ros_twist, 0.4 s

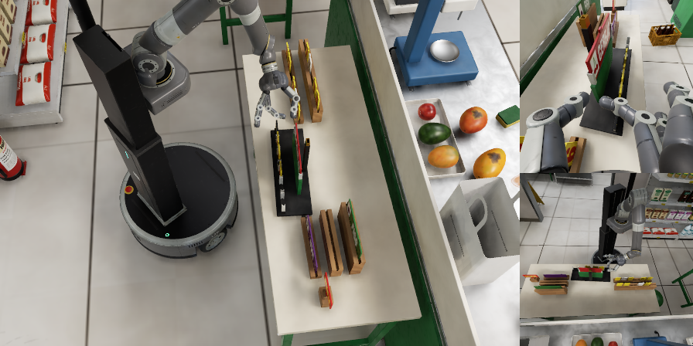R 353 -381 163, -31 -74 -60, -88 46 -12, 16, tips 0 -41 176, 30 103 172, 0 -2 169, -30 103 172. Base. Camera -464 -1206 1798, 31 37 -87, 75 -66 -1

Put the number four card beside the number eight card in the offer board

twist: {linear: {x: 0.223, y: 0.017, z: 0.040}, angular: {x: 0.01, y: -0.02, z: 0.06}}
gripper: {position: 0.015}
thumb: {thumb_x: 0.000, thumb_y: 0.000, thumb_z: 0.000}
index: {index_x: 0.000, index_y: 0.000, index_z: 0.000}
middle: {middle_x: 0.000, middle_y: 0.000, middle_z: 0.000}
ring: {ring_x: 0.000, ring_y: 0.000, ring_z: 0.000}
cmd_vel: {linear: {x: 0.000, y: 0.000}, angular: {z: 0.000}}
